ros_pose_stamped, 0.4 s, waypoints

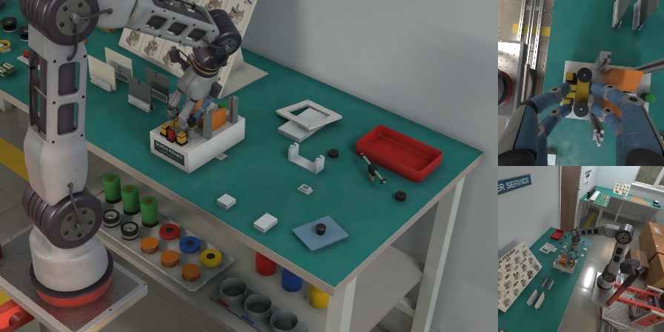R 693 19 120, -4 37 -93, 99 11 0, 30, tips 18 -23 146, 18 23 146, -18 23 147, -18 -23 146. Base. Camera -389 -1053 1100, 62 51 -59, 64 -76 2
pose: {position: {x: 0.6926, y: 0.0195, z: 0.1198}, orientation: {x: -0.653, y: -0.733, z: -0.127, w: 0.142}}
gripper: {position: 0.0296}
thumb: {thumb_x: 0.0184, thumb_y: -0.0227, thumb_z: 0.1464}
index: {index_x: 0.0184, index_y: 0.0229, index_z: 0.1465}
middle: {middle_x: -0.0184, middle_y: 0.0232, middle_z: 0.1468}
ring: {ring_x: -0.0184, ring_y: -0.0232, ring_z: 0.1465}
base: {forward: 0.0000, left: 0.0000, turn_left: 0.000}

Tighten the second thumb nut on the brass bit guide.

pose: {position: {x: 0.6856, y: 0.0167, z: 0.1198}, orientation: {x: -0.453, y: -0.871, z: -0.089, w: 0.168}}
gripper: {position: 0.0299}
thumb: {thumb_x: 0.0184, thumb_y: -0.0228, thumb_z: 0.1470}
index: {index_x: 0.0184, index_y: 0.0232, index_z: 0.1470}
middle: {middle_x: -0.0184, middle_y: 0.0237, middle_z: 0.1471}
ring: {ring_x: -0.0184, ring_y: -0.0234, ring_z: 0.1466}
base: {forward: 0.0000, left: 0.0001, turn_left: 0.000}
